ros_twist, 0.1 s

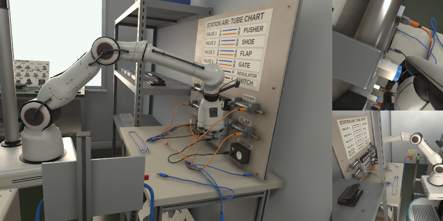R 758 -179 981, 38 69 -62, -16 -61 -78, 0, tips 24 53 154, 26 77 157, 10 65 89, -15 61 79, -32 60 72. Base. Camera 74 -988 1311, 46 85 -24, 88 -46 8

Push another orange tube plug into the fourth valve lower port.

twist: {linear: {x: 0.022, y: -0.005, z: 0.002}, angular: {x: 0.00, y: 0.00, z: 0.00}}
gripper: {position: 0.000}
thumb: {thumb_x: 0.000, thumb_y: 0.000, thumb_z: 0.000}
index: {index_x: 0.000, index_y: 0.000, index_z: 0.000}
middle: {middle_x: 0.000, middle_y: 0.000, middle_z: 0.000}
ring: {ring_x: 0.000, ring_y: 0.000, ring_z: 0.000}
little: {little_x: 0.000, little_y: 0.000, little_z: 0.000}
cmd_vel: {linear: {x: 0.000, y: 0.000}, angular: {z: 0.00}}
